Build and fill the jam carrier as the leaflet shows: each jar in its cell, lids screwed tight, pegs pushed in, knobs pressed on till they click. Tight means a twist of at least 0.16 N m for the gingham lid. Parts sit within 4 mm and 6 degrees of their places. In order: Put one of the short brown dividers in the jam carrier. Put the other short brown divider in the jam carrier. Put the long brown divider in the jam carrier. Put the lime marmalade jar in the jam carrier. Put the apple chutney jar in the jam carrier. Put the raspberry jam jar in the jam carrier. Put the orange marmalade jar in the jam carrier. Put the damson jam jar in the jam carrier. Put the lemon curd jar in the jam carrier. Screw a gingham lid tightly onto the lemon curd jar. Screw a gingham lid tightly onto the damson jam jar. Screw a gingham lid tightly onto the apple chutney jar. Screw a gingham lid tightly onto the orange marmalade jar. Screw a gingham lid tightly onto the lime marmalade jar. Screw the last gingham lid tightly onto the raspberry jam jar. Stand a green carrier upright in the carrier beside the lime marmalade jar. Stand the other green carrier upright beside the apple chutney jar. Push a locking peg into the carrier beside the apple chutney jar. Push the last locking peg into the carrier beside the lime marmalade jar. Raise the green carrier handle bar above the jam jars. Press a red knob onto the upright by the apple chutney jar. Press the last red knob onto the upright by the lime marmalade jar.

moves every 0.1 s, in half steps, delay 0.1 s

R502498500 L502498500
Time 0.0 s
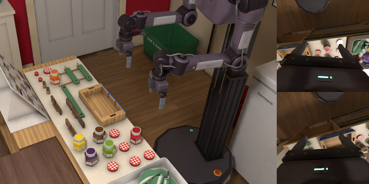C540 R500766633500600500532500405110e578720678 L537766559500600500532500405110e623720584

B503498502
B510492506
L500500502 B520484512
B530477519
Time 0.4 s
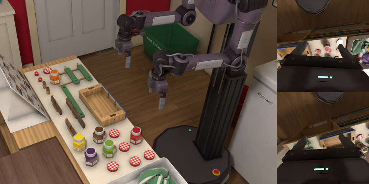C540 R498765632500600500533500406110e576720678 L536766559500600500533500406110e621720584

B538471524
B544466527
B548464529
B549463530
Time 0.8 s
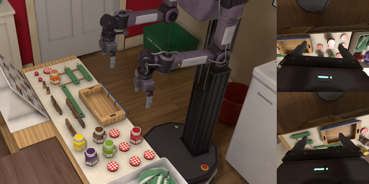C540 R476766630500600500540500408110e554720681 L520766560500600500540500408110e605720591

B548463530
B546465529
B542469526
B535474521
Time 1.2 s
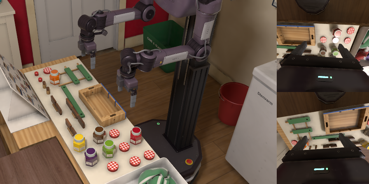C540 R452766625500600500548500413110e524720683 L501766559500600500548500412110e584720598

B526480516
B517487511
B507494505
hold
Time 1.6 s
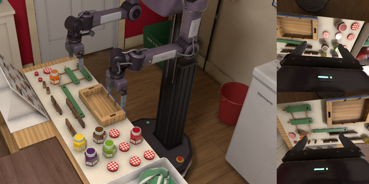C540 R440766622500600500552500415110e507720683 L492766558501600500552500415110e571720602

hold
hold
hold
hold
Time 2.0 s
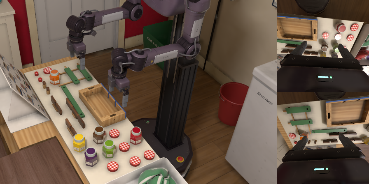C540 R441766622500600500552500415110e507720683 L494766558500600500552500415110e571720602

hold
hold
hold
hold
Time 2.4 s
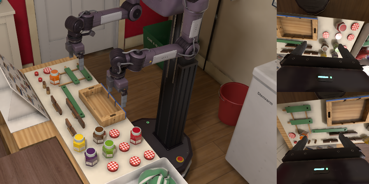C540 R440766622500600500552500415110e507720683 L493766558500600500552500415110e571720601

E501500
E513497
E530493
E541491
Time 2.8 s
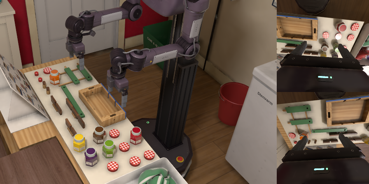C540 R440766622500600500552500415110e507720683 L493766558500600500552500415110e571720601

E534493
hold
hold
hold
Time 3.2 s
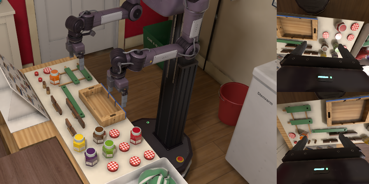C540 R441766622500600500552500415110e507720683 L493766558500600500552500415110e571720601

hold
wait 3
L500498500
L489494498496502502500
L477486495494506506500
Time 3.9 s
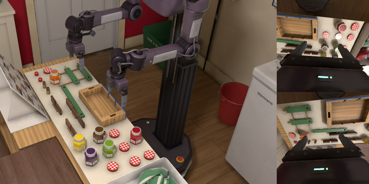C540 R441766622500600500552500415110e507720683 L493766558500600500552500415110e571720601

L462478493490510508500
L449472492487514511500
L440466491483516516500
L430460492482520517500
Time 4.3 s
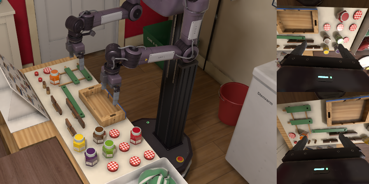C540 R440766622500600500552500415110e507720683 L481760556491599490543495410110e568721593

L423454495480524518500
L419450498477526519500e469492436
L421448503476528520500e466488430
L424448505474530519500
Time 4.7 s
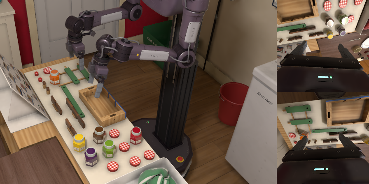C540 R440766622500600500552500415110e507720683 L465751555476595478528485405110e564720583

L430454507473532517500
L440462506474534512500e468466415
L454472502474536508500e467456412
L469482493475534503500e474446409
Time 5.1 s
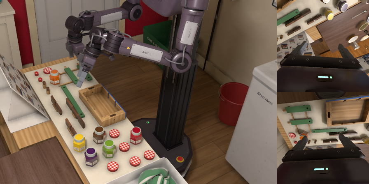C540 R440766622500600500552500415110e507720683 L450742556460585467507467406110e557714565

L487496478476530497500e480440410
L504506463478528494500e487432414
L521512447481522489500e492424418
L532514435483516485500e492418425
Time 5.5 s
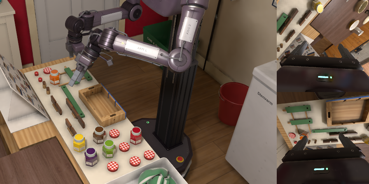C540 R440766622500600500552500415110e507720683 L448742550454580462485451414110e553701545

L537510431491510485500e495416436
L538502439499506486500e496418446
L534494453505504489500e497420456
L528486470511500490500e494424464
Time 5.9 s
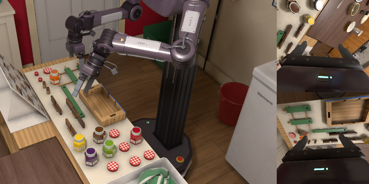C540 R441766622500600500552500415110e507720683 L456744535460583461473448419110e553682530

L523480486517498492500e492426471
L521478496520496494500e493428477
L522476502523494493500e495428481
L527474502524492491500e499436486
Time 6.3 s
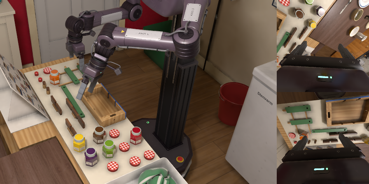C540 R441766622500600500552500415110e507720683 L462739532466590473473463411110e553661522

L532474501522490490500e502438489
L538474500522488490500e504440493
L542474497522484490500e510444495
L543474498522482487500e508448498
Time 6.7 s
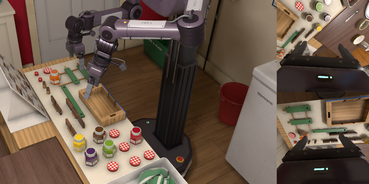C540 R441766622500600500552500415110e507720683 L469735531474595485479479405110e555651520

L543474498519482488500e511450497
L543474498519482488500e512456500
L542474500519482488500e513460501
L539474501516484489500e513470501
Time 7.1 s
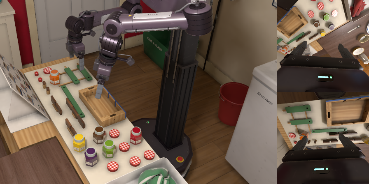C540 R441766622500600500552500415110e507720683 L478729530483599497492496400110e559640519

L536476503515484491500e510468504
L533480504512484491500e510470504
L528480503511486493500e508480502
L523482505510490495500e506488501
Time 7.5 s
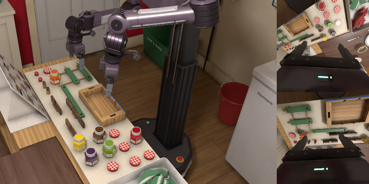C540 R441766622500600500552500415110e507721683 L486724530490599506504507400110e563633520

L518488504508492495500e503488502
L514490504505494496500e498488503
L507492504504496498500
hold
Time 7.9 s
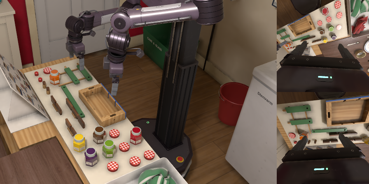C540 R441766622500600500552500415110e507720683 L489722530492599511511512401110e565630520

L502498504
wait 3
L501498503
hold
L501496505
hold
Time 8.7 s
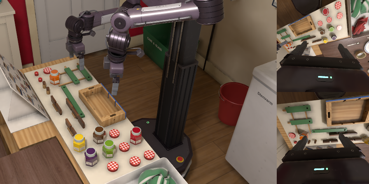C540 R441766622500600500552500415110e507720683 L489722530493599512511513401110e565630520

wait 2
R499498502
R492494498498498503500
R481484489496496510500
R466474479496492518500
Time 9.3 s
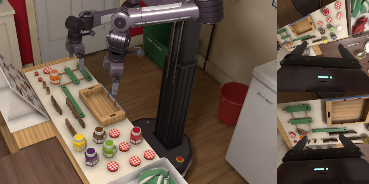C540 R440765621499600500553500415110e506720683 L489721530493599512511513401110e566630520

R453464469494488525500
R445454459491484530500
R440442452488480535500
R438430444488476539500
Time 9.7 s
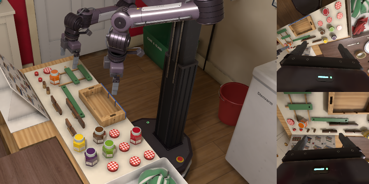C540 R430758614482598494560506420110e498720685 L489721530493599512511513401110e566630520

R441422436487472541500
R447418433486468543500e416470514
R459418433486464543500e408460521
R472422438488460539500e410454525
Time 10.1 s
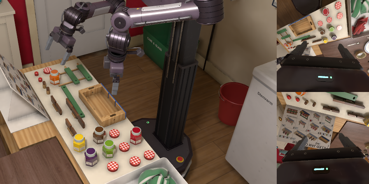C540 R417741599455587478571520433110e482715689 L489721530493599512511513401110e566630520

R486432447491458534500e413446527
R497444458495456527500e415436528
R506460471497458520500e420428528
R512478484500460512500e427424528
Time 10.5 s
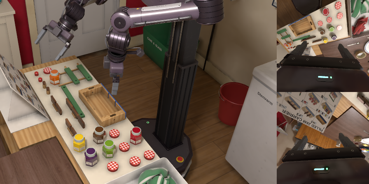C540 R413726586444571457581537456110e462703695 L489721530493599512511513401110e566630520

R518492497504464505500e435420526
R521500508507470497500e444420519
R523506516508476491500e452420513
R522508521509480485500e458422507
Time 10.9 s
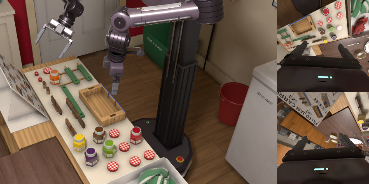C540 R416724584454569445588542479110e448686701 L489721530493599512511513401110e566630520

R522508525510484480500e466424502
R520510533511490478500e471426501
R512510545514496478500e476424502
R505508557516502477500e482428503
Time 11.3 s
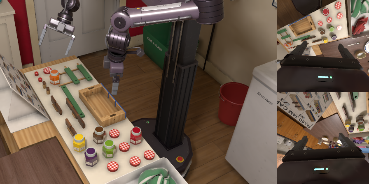C540 R421727590470579446595531493110e440669704 L489722530493599512511513401110e566630520

R499506567519508476500e487432506
R495506577519512476500e492434509
R492500582519516476500e496438510
R490496585519520476500e500444512
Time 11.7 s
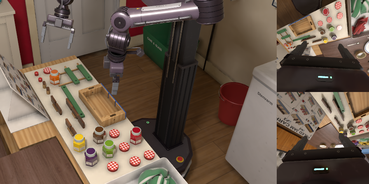C540 R421729604483589458598515491110e438653707 L489722530493599512511513401110e566630520

R491492584518522478500e503448514
R493490580517524480500e504452509
R494488579517524480500e506456513
R496486572516524482500e506462509
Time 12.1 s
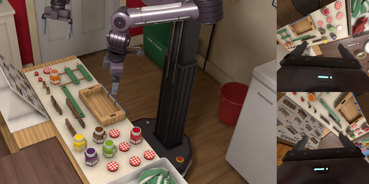C540 R418727622493596473597500475110e439641711 L489721531493599512511513401110e566630520

R500486566514524485500e507466507
R501484557511522486500e507468507
R503486549508520486500e506478506
R503488542507518488500e504486505
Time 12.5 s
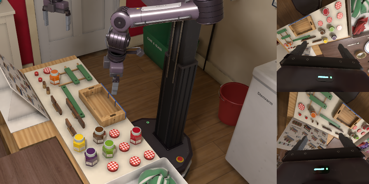C540 R417724637501599483590492458110e441633715 L489721531493599512511513401110e566630520

R505490534507514493500e503486502
R504490524506510494500e502490501
R504492516503506495500e500492496
hold
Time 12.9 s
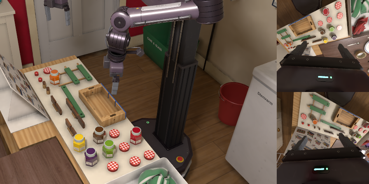C540 R418722644507599488584488447110e442631718 L489721531493599512511513401110e566630520

hold
hold
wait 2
R503498502
R505498503
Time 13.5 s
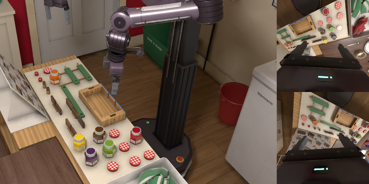C540 R418722645508599488583487446110e443630718 L489721531493599512511513401110e566630520

hold
hold
hold
R502500501500502500500 L502500501
R502506501e497506493 L502506501e491508499
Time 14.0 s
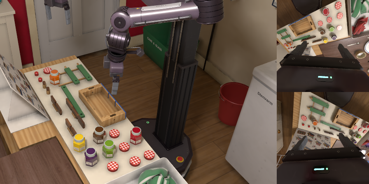C540 R418722645508599488583487446110e443630718 L489721531493599512511513401110e566630520

R502516501e497516493 L503516502e493518500
R501526503e499526495 L503526502e493526500
R501532503e499534495 L502532501e492534502
R503538502e497542493 L502540501e492540502
